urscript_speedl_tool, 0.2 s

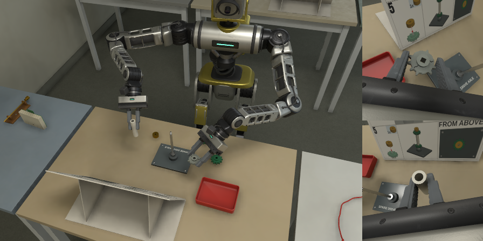R -227 882 815, 0 64 -77, -100 0 -1, 18. L 10 930 688, -69 61 -39, -49 0 87, 49. Base. Camera 1070, -3 72 69, 100 5 0

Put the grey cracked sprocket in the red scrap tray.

speedl(in_tool([0.000, 0.000, 0.000, 0.00, 0.00, 0.00]), a=5) # right
rq_move(225) # right
speedl(in_tool([-0.131, -0.206, 0.051, 0.68, 0.03, -0.49]), a=5) # left
rq_move(167) # left
set_base([0.000, 0.000, 0.00])
